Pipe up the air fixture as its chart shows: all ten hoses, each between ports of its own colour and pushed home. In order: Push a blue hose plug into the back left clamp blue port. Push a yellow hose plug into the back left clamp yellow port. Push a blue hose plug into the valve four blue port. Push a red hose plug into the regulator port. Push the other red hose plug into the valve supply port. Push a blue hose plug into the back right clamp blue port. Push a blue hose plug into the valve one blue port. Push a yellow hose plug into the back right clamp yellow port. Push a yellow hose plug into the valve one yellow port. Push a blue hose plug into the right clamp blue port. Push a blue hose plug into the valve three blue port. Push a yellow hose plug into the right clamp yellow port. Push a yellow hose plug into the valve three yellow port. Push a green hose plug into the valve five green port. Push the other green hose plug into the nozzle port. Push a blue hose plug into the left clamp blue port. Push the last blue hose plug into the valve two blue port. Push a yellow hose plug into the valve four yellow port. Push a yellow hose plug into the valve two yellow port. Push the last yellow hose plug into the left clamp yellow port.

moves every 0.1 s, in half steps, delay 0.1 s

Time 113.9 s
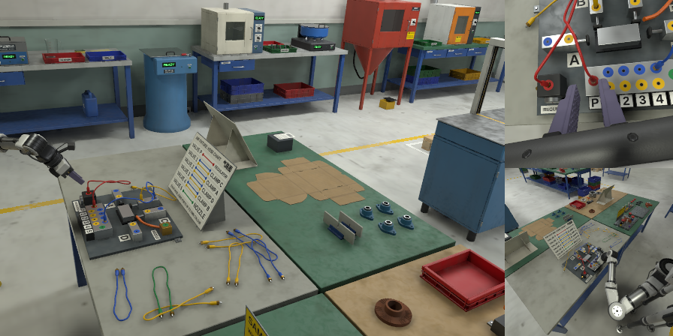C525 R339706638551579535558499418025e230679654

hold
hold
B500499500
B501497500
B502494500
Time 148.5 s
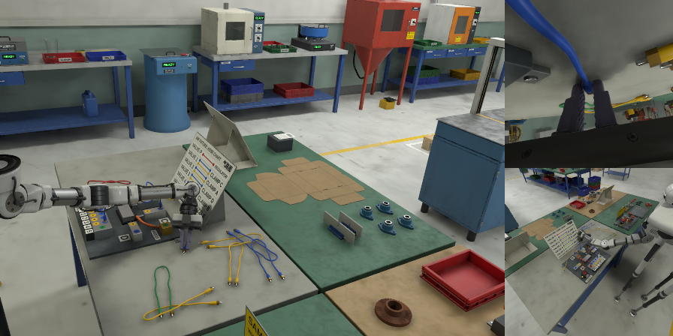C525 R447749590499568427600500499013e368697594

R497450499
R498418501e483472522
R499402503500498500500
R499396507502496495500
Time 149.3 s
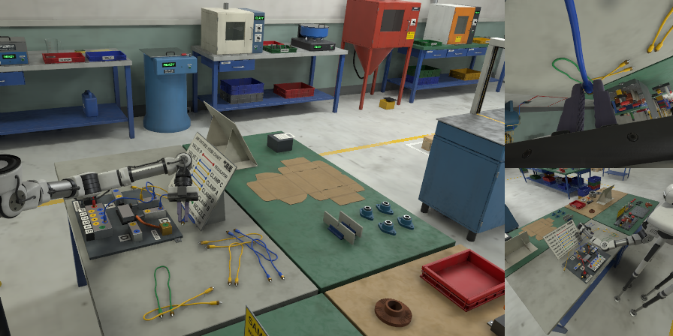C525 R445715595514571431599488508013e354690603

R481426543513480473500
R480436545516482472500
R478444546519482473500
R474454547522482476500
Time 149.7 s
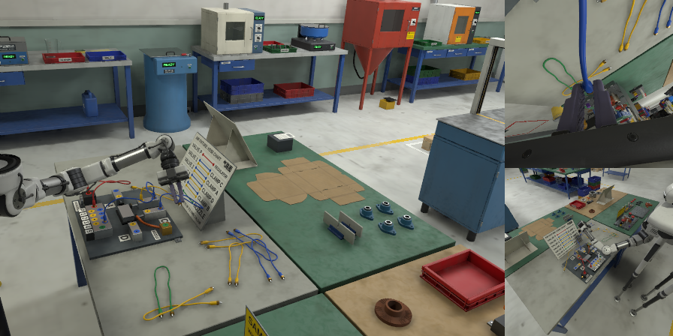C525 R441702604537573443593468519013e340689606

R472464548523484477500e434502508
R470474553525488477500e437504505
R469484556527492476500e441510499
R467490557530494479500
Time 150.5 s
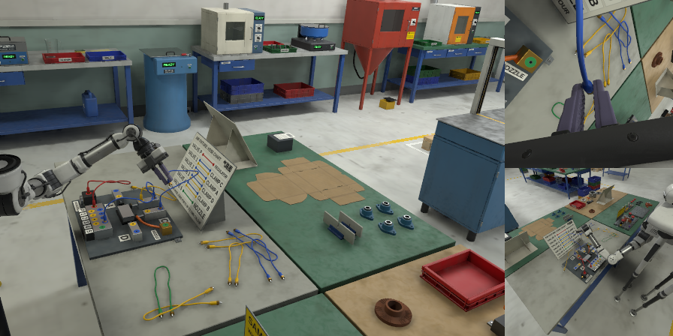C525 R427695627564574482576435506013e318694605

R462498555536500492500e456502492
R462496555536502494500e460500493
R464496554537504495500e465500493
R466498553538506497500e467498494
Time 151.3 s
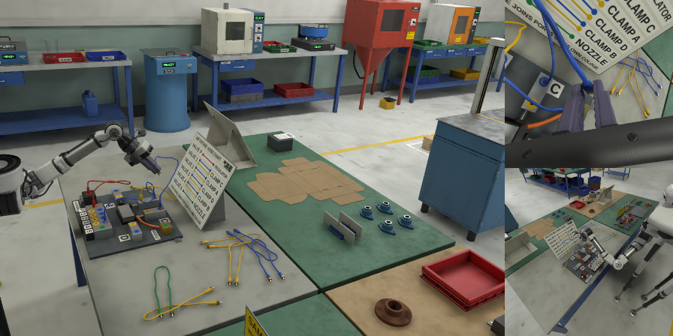C525 R413694646566574513574440470013e303693602

R465496547535512507500e474490495
R465498547534512510500e476490495
R465498545532512510500e477490497
R471496536525510509500e481490497
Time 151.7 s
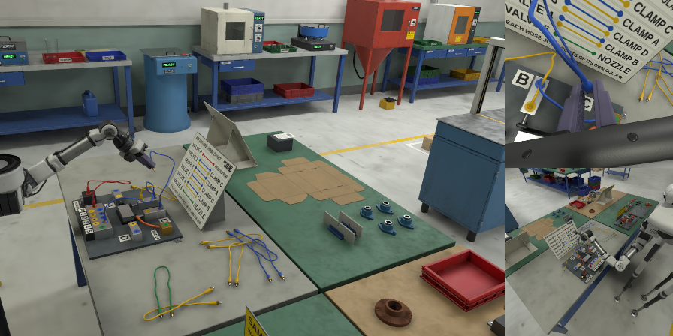C525 R406693656563573525574454450013e299691601

R479498524518508506500e486494497
R489498511510504502500
hold
hold
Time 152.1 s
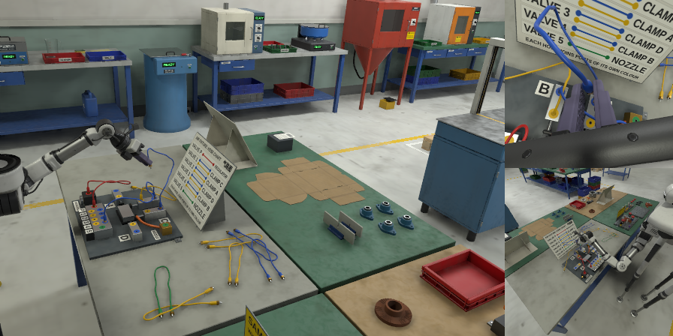C525 R403693659562573529573460444013e297690600

hold
B496499500
B484497500
B468495500
B453492500
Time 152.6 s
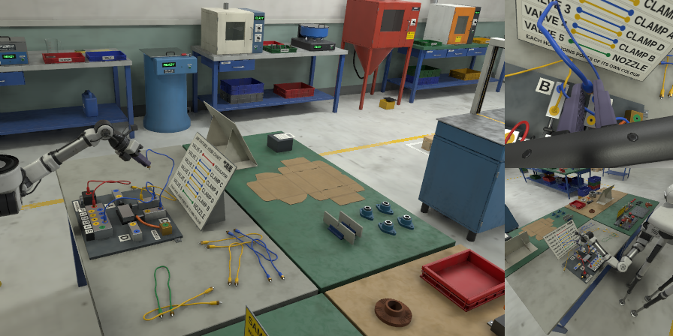C525 R396694655562573529573461444013e292690598

B445491500
B446491500
B455492500
B470495500
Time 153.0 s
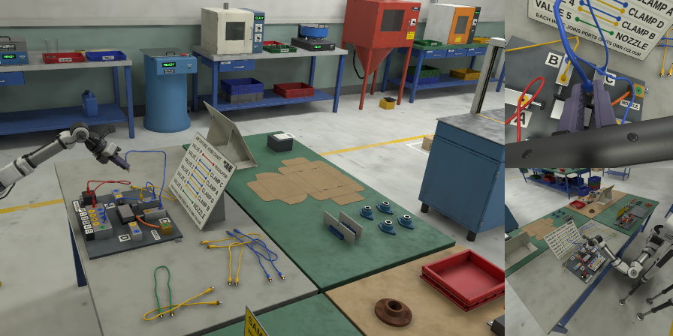C525 R377693644562573530573460444013e273690587

hold
hold
hold
R503502501
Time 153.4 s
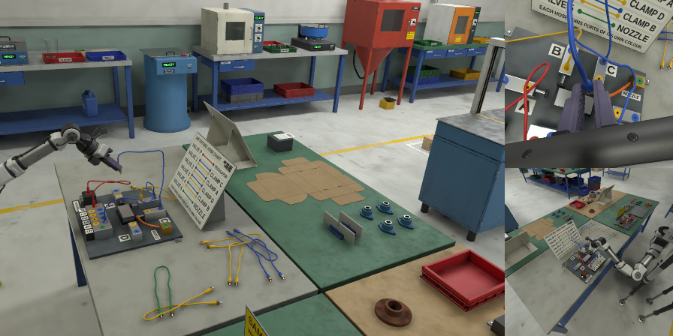C525 R377694644562573529573460444013e270690585

hold
hold
hold
hold
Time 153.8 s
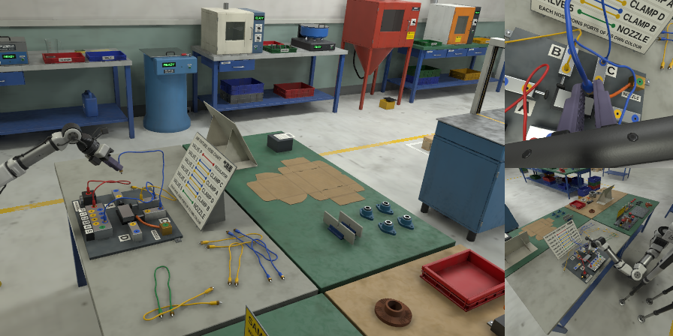C525 R377693644562573529573460444013e271690585

hold
R491502499506502504500
R480508498514506507500
R468514496522508510500
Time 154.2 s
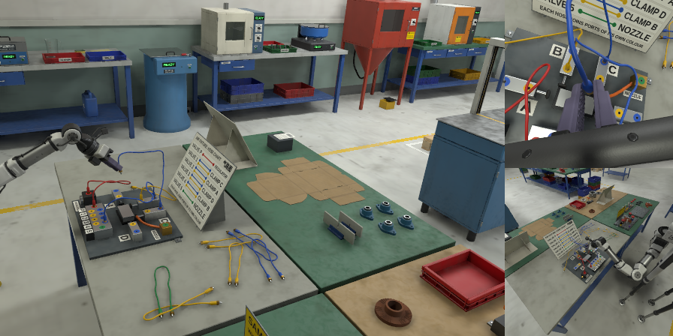C525 R375694643561573532573465441013e269691585

R459520495525510513500
R455528495527512517500
R452536494525512518500
R450550490525512518500e453518465
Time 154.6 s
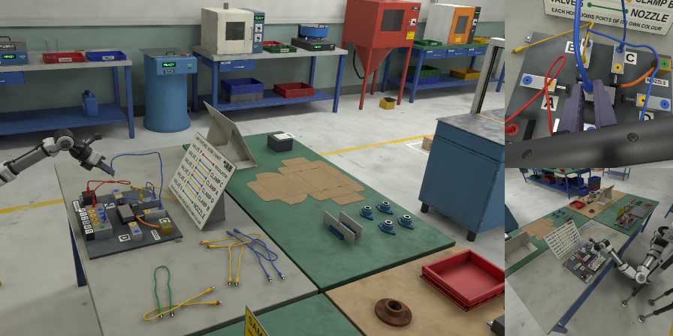C525 R365700642555573541570486430013e261694580

R448560485523510519500e451522460
R449574482517508515500e454536452
R456584482508504508500e464548445
R470592484e476552447
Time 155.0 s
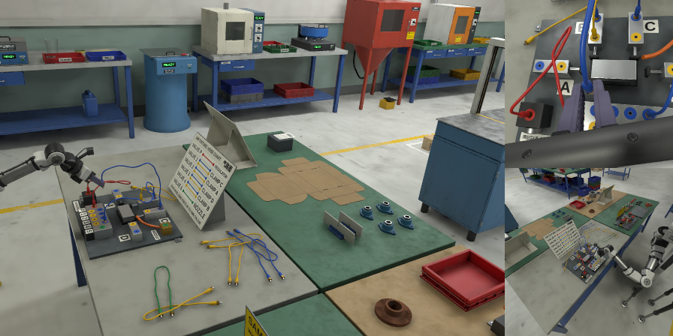C525 R355716638551573546567499426013e252701570

R484590487
R494574492
R500552496e494512485
R502526499e491494499
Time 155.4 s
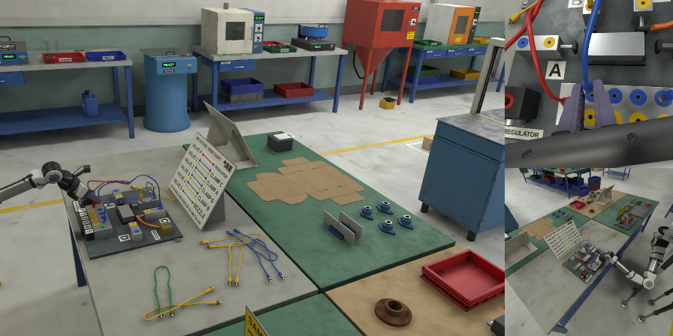C525 R355729637551573546567499426013e251708563

R498510501
hold
R500500500
hold
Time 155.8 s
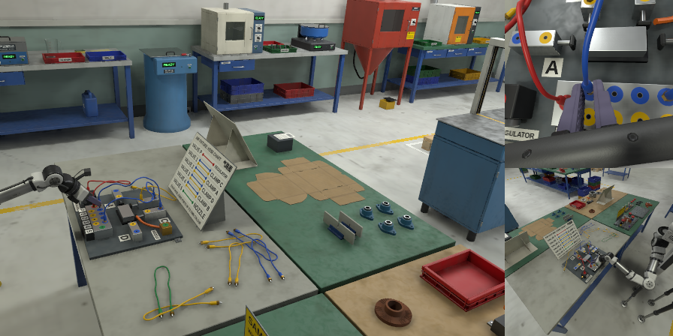C525 R355730637551573546567499426013e250707563

hold
hold
R498502501
R497506503
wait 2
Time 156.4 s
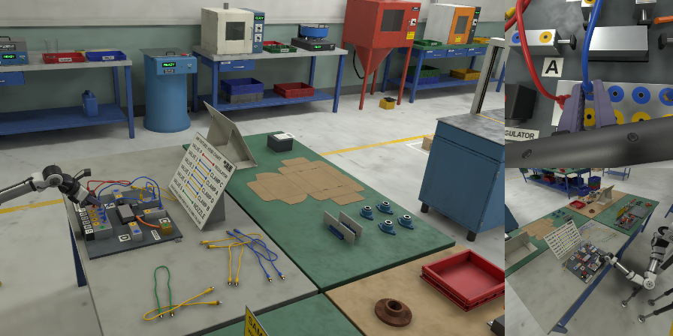C525 R354731637551573546568499426013e250708563

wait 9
R505500502 B498500500
R510500504 B495500500
R515500505 B492500500
R519498505 B489500500
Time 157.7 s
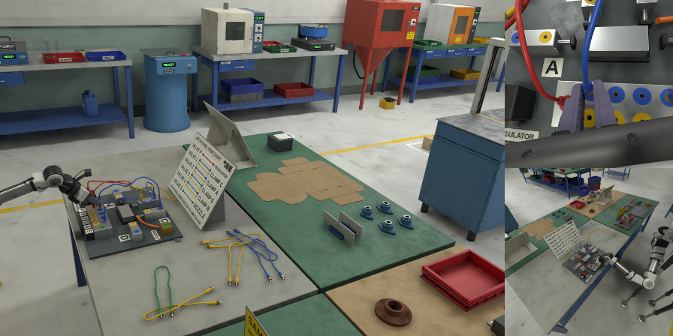C525 R354731638551573546568499426013e250708564

R525500507 B487500500
R528500510 B486500500
R529500512502500499500 B485500500
R531498511 B484500500
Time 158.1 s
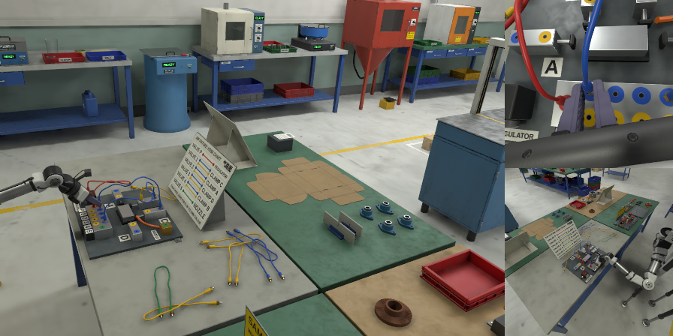C525 R355731638551573545567499426013e249707565

R528500510 B484500500
R528500510 B484500500
R526500511 B486500500
R524500510e518488516 B487500500
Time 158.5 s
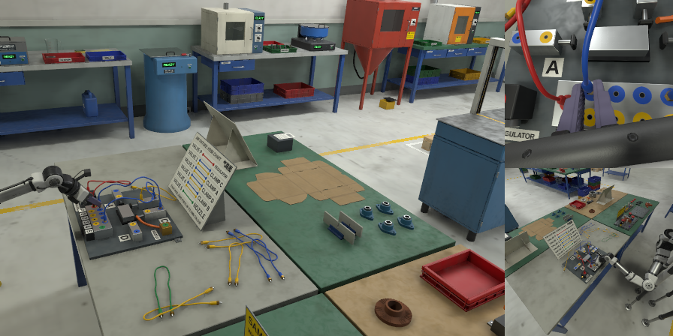C525 R354731638551573546567500426013e248707567

R520498507e512488514 B489500500
R515500505e511494511 B492500500
R510500502 B495500500
hold
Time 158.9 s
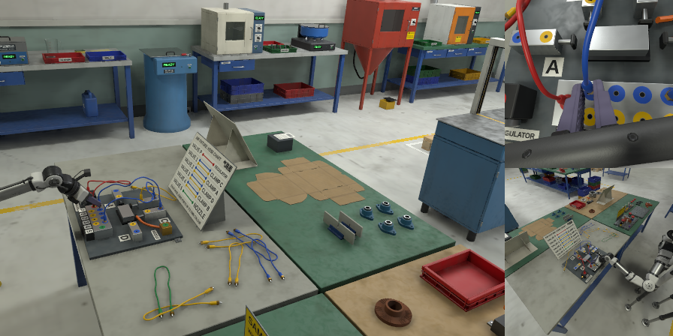C525 R354731637551573546567500426013e247706568

R503500501
hold
hold
hold
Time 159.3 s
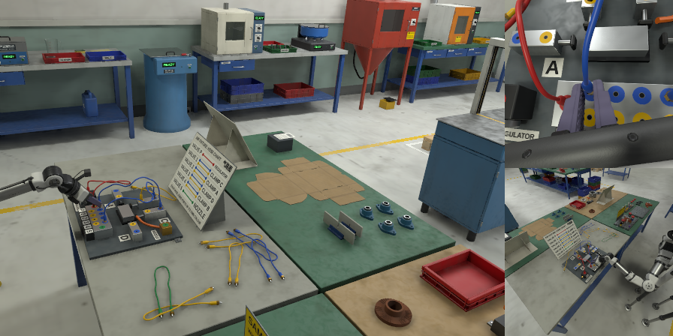C525 R354731637551573546567500426013e247706568

R498504501
R497508499
R497510499
R498510501
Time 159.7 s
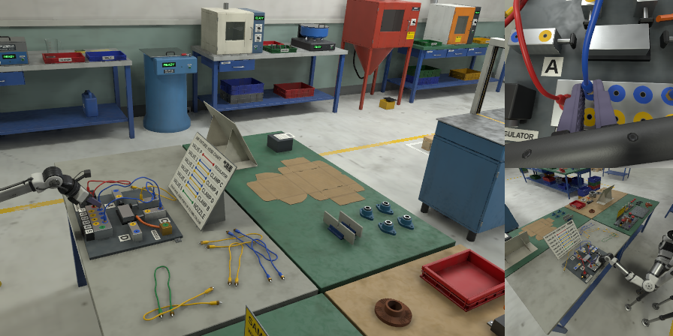C525 R354732637551573546567500426013e247707567

R500510500
R500510500
R499510498
R500512500
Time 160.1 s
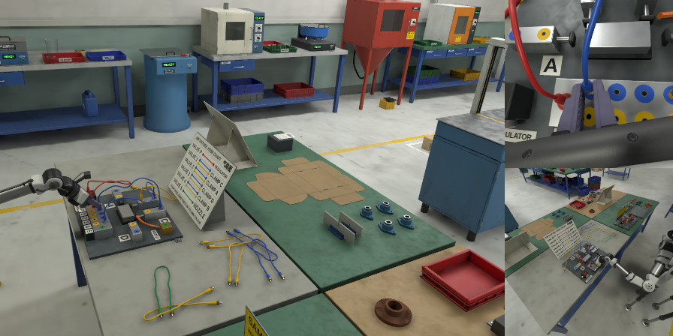C525 R354733637551572546567500426013e247707566

R500516500
R500518500
R500520500
R500522500
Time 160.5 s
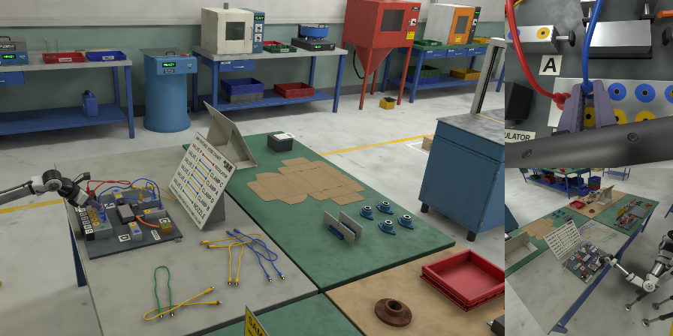C525 R354735637552572547567500426013e247709566

R500520500
R500516500
R500518500
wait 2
R500510500
R500504500
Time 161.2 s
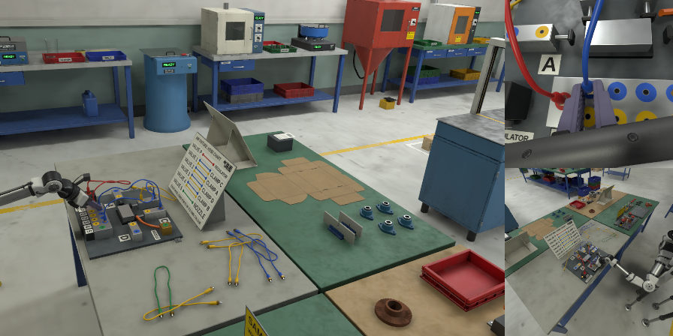C525 R354735637552571547567500426013e247709565

R500500500
R500496500
hold
hold
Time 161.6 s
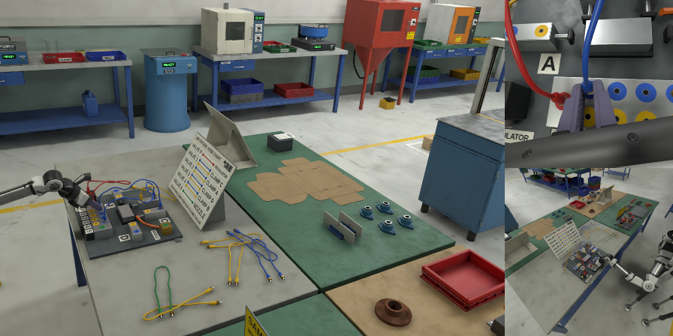C525 R354735637551573546567500426013e247708566

hold
R500498500500500500514
R500498500500500500509
hold
hold
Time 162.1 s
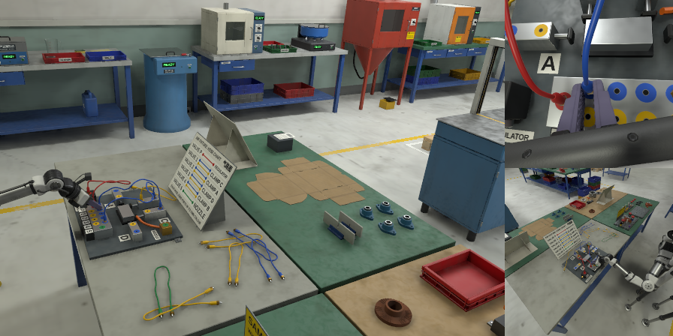C525 R354734638550573546567500426022e247708566

hold
hold
R497500499
R491488493
